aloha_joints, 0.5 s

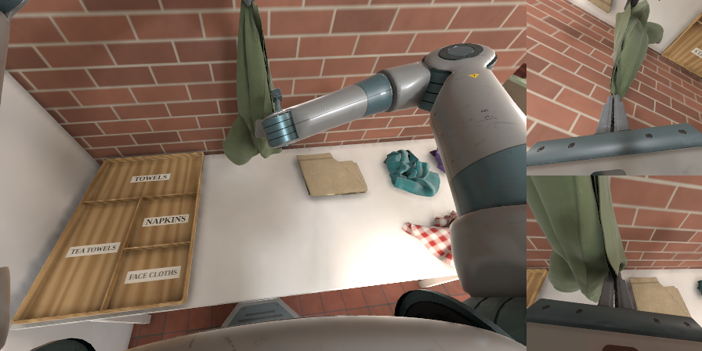R joints 97 27 -109 122 36 -92 113, 679 -125 1142, 78 -15 -60, -19 -98 -1, 4. L joints 119 7 -83 78 74 -91 -75, 737 -46 1487, 70 0 -71, -40 82 -40, 3. Torso joints 845. Base. Head -7 51. Camera 133 -10 1565, 63 -7 -78, -11 -99 0
[2.077, 0.129, -1.452, 1.368, 1.283, -1.589, -1.316, 0.02, 1.694, 0.479, -1.902, 2.135, 0.632, -1.598, 1.965, 0.03, 0.845, 0.000, 0.000, 0.000, -0.114, 0.884]

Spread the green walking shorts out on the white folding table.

[2.077, 0.129, -1.452, 1.371, 1.282, -1.589, -1.314, 0.02, 1.694, 0.486, -1.903, 2.141, 0.631, -1.597, 1.963, 0.04, 0.845, 0.000, 0.000, 0.000, -0.114, 0.884]
